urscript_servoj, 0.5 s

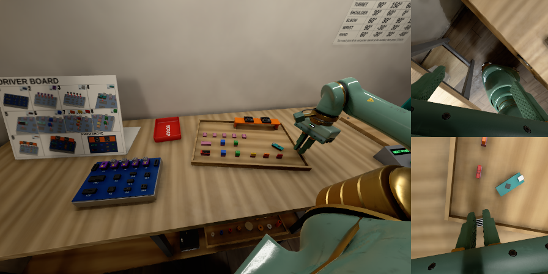R joints 119 122 -96 116 -130 123 -118, 254 -555 50, 4 11 -99, 95 -31 0, 12. L joints 146 64 -107 103 164 -136 91, 452 359 237, 0 0 -100, 0 -100 0, 110. Torso joints 230. Base. Head -38 40. Camera 182 -52 413, 61 -47 -64, -61 -79 0
servoj([2.0741, 2.1257, -1.6737, 2.0310, -2.2687, 2.1411, -2.0677]) # right
rq_move(227) # right
servoj([2.5432, 1.1220, -1.8729, 1.7971, 2.8622, -2.3779, 1.5815]) # left
rq_move(0) # left
set_torso([0.230])
set_base([0.000, 0.000, 0.0000])
set_head([-0.6573, 0.6965])

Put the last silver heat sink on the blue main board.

servoj([2.0262, 2.0991, -1.5721, 2.0418, -2.2502, 2.2057, -2.0669]) # right
rq_move(255) # right
servoj([2.5420, 1.1223, -1.8725, 1.7967, 2.8611, -2.3773, 1.5803]) # left
